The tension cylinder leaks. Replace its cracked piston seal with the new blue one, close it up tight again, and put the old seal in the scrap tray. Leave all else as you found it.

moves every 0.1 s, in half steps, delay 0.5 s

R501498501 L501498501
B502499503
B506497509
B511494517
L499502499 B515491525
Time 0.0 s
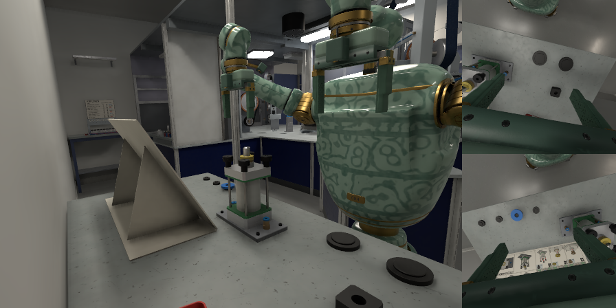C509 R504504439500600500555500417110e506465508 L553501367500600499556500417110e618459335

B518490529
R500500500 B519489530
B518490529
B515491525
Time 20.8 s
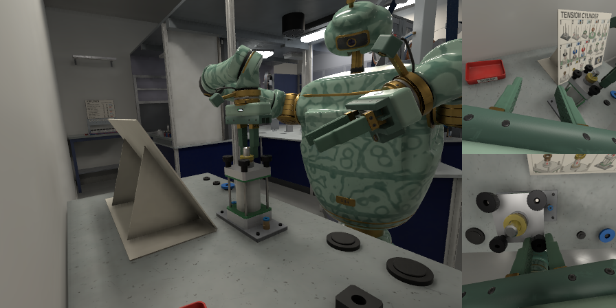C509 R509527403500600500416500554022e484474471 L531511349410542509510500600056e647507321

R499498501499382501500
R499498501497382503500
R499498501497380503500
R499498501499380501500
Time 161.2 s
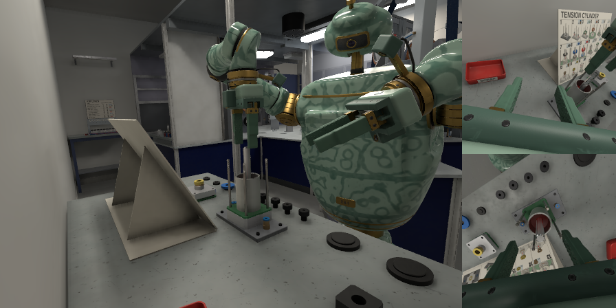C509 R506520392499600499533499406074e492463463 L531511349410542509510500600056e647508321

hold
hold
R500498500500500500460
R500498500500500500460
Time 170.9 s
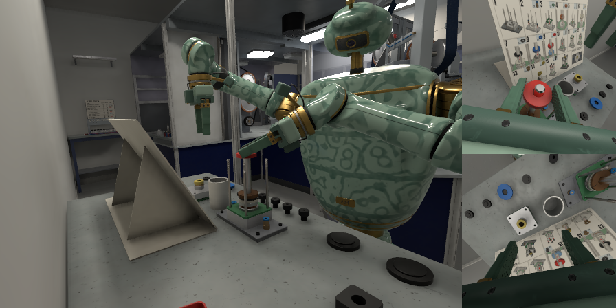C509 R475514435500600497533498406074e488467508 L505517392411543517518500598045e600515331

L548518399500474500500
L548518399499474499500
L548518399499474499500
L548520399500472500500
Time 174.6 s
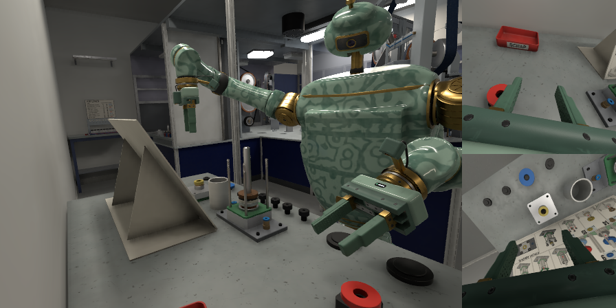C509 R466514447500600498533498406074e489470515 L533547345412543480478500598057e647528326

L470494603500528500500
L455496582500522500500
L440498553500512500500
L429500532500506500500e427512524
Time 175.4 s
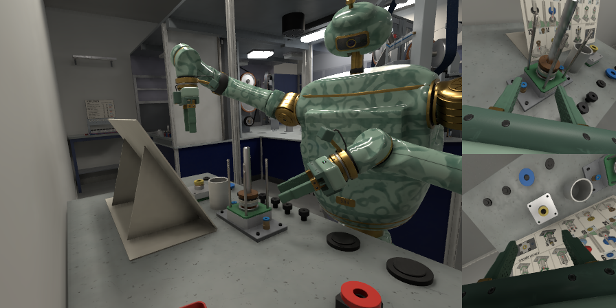C509 R466514447500600498533498406074e489470515 L523545386411543514516500599057e624535329

hold
hold
hold
L500498500500500500460
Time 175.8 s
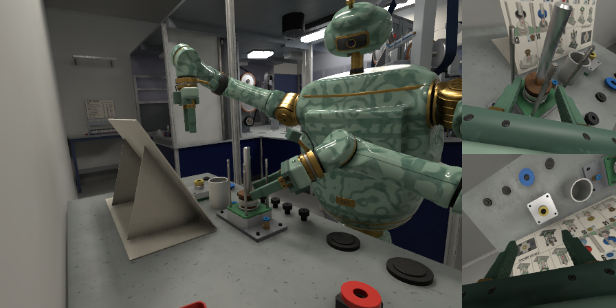C509 R466514447500600498533498406074e489470515 L507545392411543517519500598057e608536335

L500500500500500500460
L501500501500500500460
L501500501500500500490
L501500501500500500490
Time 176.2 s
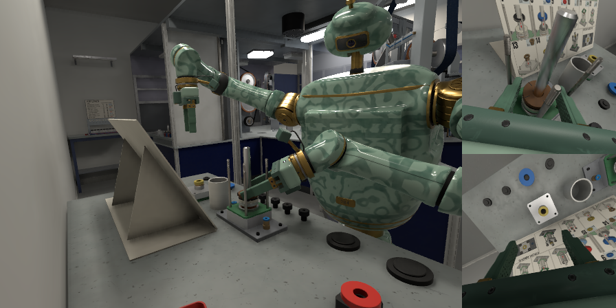C509 R466514447500600498533498406074e489470515 L505545392411543517519500598057e607536335

L500500500500500500490
hold
hold
hold
hold
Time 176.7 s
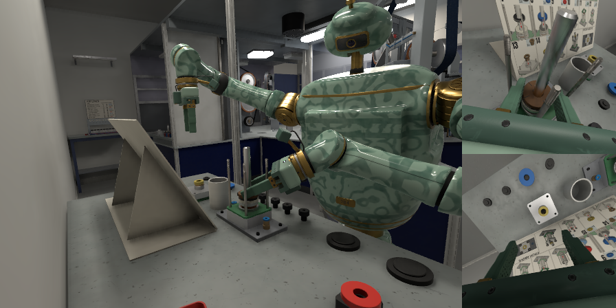C509 R466514447500600498533498406074e489470515 L505545392411543517519500598046e607536335

L500488500
L500476500
L501456501
L501440501
L500424500
L500412500
L500406500
L502406496500498500500e482440492
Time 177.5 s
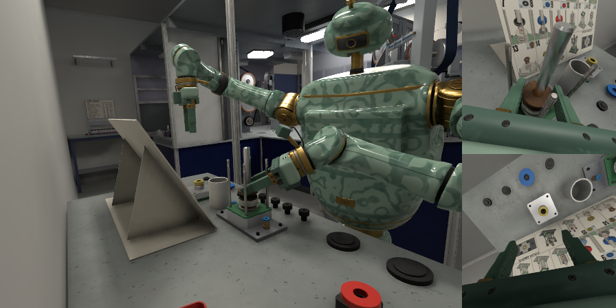C509 R466514447500600498533498406074e489470515 L505542392411543517519500598046e606534335

L507416480500494500500e493446490
L513430458500488500500
L523464425500478500500
L530498399500470500500
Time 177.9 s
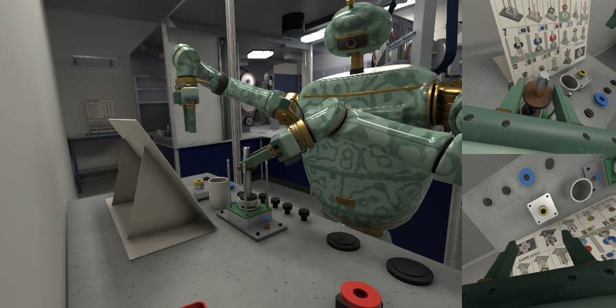C509 R466514447500600498533498406074e489470515 L505523392411543517519500598046e601520331

L533518388500468500500
L533528391500468500500
L530546397499470501500
L529562411499474501500
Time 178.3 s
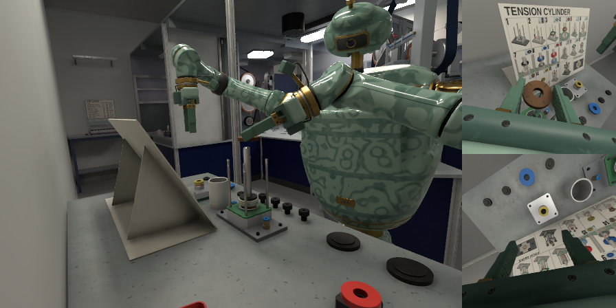C509 R466514447500600498533498406074e489470515 L506510386411543512513500599046e601512330

L524580429499478499500
L518594448499484499500
L510606469500490500500
L506610486
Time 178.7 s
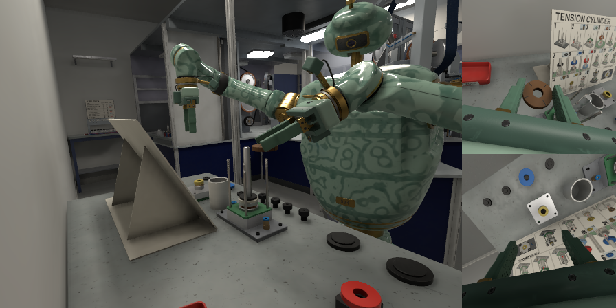C509 R466514447500600498533498406074e489470515 L513514363410543491490499600046e614513324

L503610497
L503606500
L503588503
L503568503
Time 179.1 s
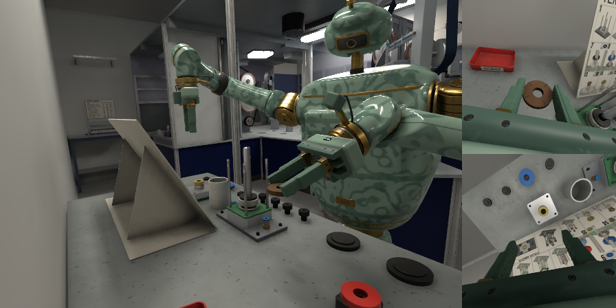C509 R466514447500600498533498406074e489470515 L517535349412543478476500597046e627525324

L501544501
L500528500
hold
L501506501
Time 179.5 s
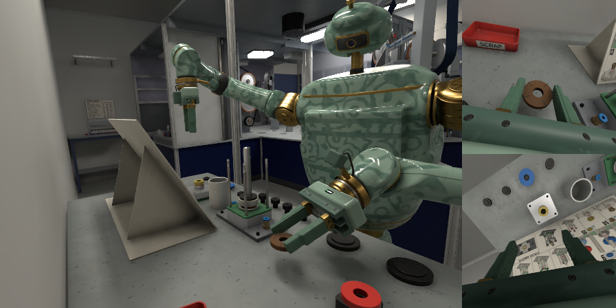C509 R466514447500600498533498406074e489470515 L517556348412543478476500597046e631536329

hold
hold
L501506501499500499511
hold
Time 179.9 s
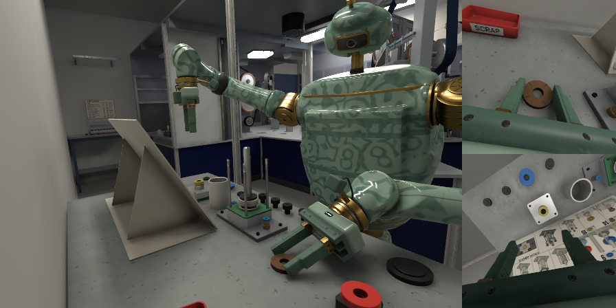C509 R466513447500600498533498406074e489470515 L517562349412542478476500597046e632539330

L500506503501500499500
hold
L500502503
L500484503
L500460506
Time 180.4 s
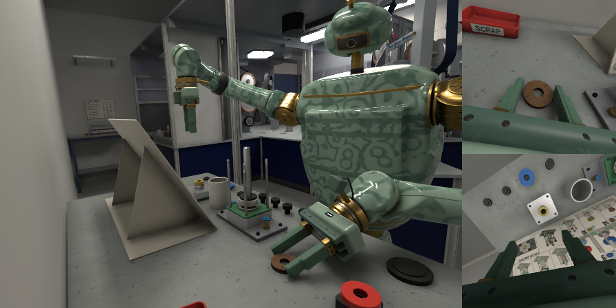C509 R466514447500600498533498406074e489470515 L518563348412542477475500597057e632539330

L498426507
L501406513
L501392518
L499390523
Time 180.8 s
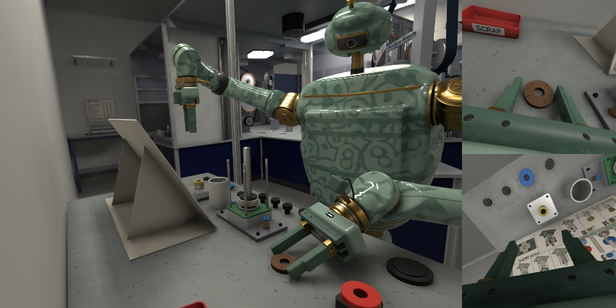C509 R466513447500600498533498406074e489470515 L518563348412542478475500597056e632539330

L496388525
L497390530500502500507
L495392542500506500500
L492402556500512500500
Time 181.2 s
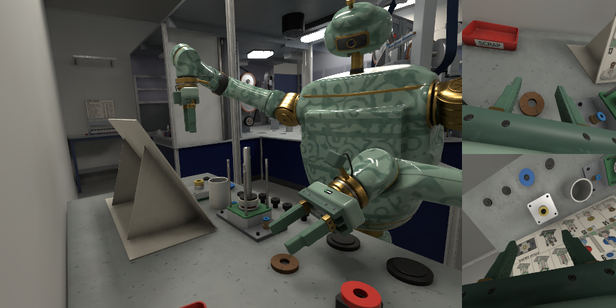C509 R466513447500600498533498406074e489470515 L517547350412543478475500597057e628531327

L488420579500520500500
L485440596500524500500e437466514
L481460610500530500500e435482521
L479478617500534500500
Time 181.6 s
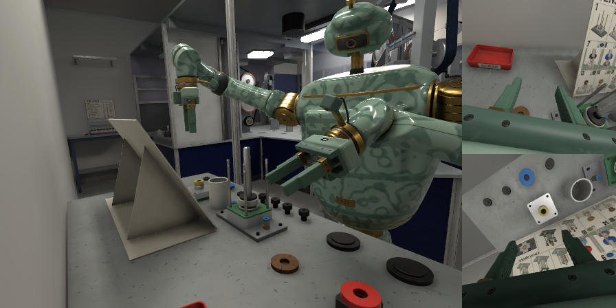C509 R466514447500600498533498406074e489470515 L517527355412543478476500597062e621523325

L479490619500538500500
L481496621501538501500
L481502618501536501500
L484510618501534501500
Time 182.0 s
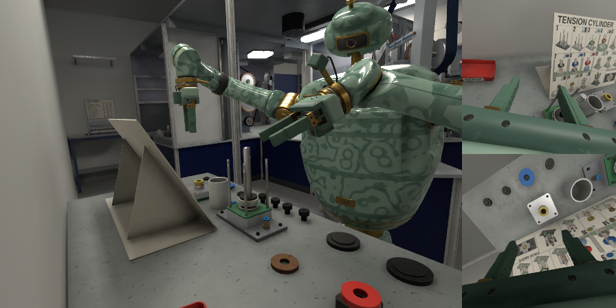C509 R466514447500600498533499406074e489470515 L514509373410543492491500600064e606512327

L484524615500530500500e443526547
L484540610500526500500
L486558600501520501500
L488570587501512501500
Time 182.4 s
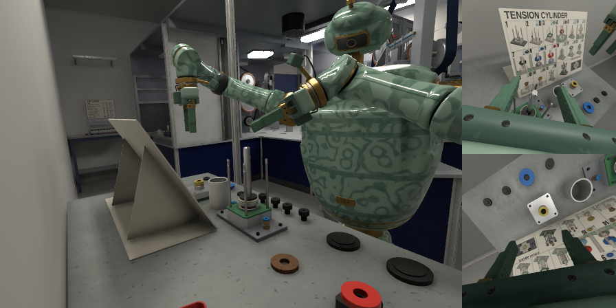C509 R466514447500600498533499406074e489470515 L510507398411543515517500599064e593511334

L490582577501506501500
L490590569e485572555
L492594565e492574556
L492594562500500500500e496568558
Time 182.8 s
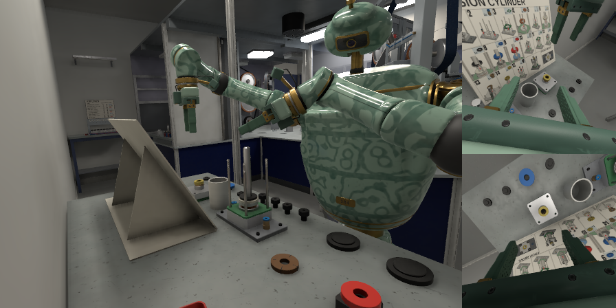C509 R466514447500600498533498406074e489470515 L507512419415543531535500594064e584515342

L492594565
L492590562
L494574549
L497552532
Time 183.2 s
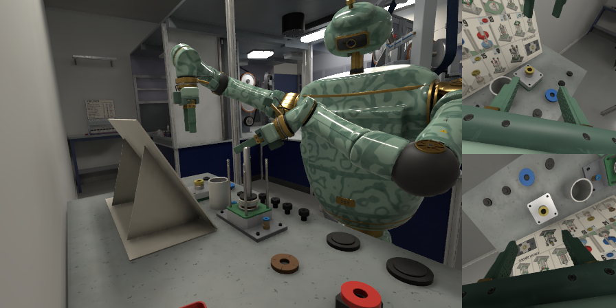C509 R466514447500600498533498406074e489470515 L504530438417543536540500592064e578531356

L499530517
hold
hold
hold
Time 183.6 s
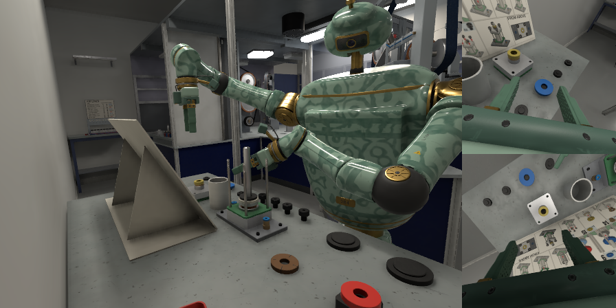C509 R466514447500600498533498406074e489470515 L502549451417543536540500592064e578542367

hold
L487510507
L470520514
L462524518
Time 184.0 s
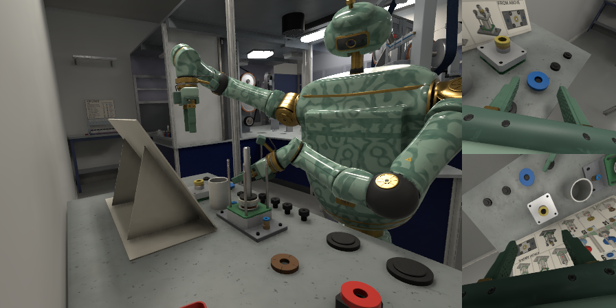C509 R466514447500600498533498406074e489470515 L501554454417543536540500592064e578544369

L464522517
L470518514
L477510513
L487504507
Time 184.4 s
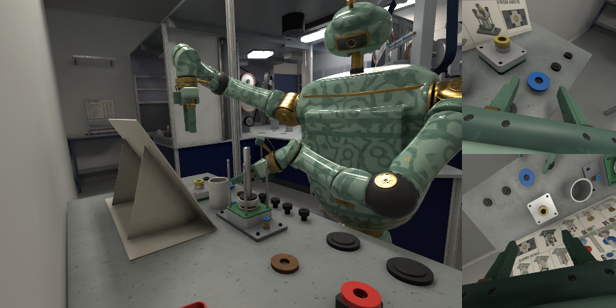C509 R466513447500600498533498406074e489470515 L500556455417543536540500592064e578543370

L496500501
hold
L501498501500500500479
hold
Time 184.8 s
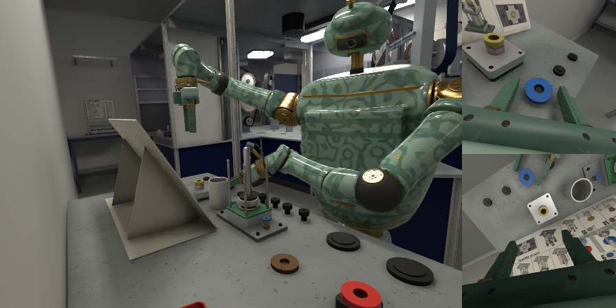C509 R466514447500600498533498406074e489470515 L492560459417543536540500592064e574542376

hold
hold
hold
hold
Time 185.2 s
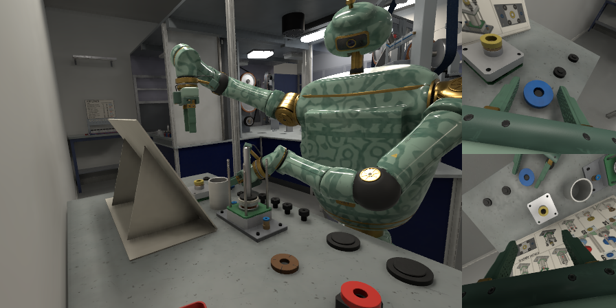C509 R466514447500600498533498406074e489470515 L491560459417543536540500592047e574542376

L501480499
L502458496
L502428490e488472487
L504406483e484462482
L507392478
L507392472
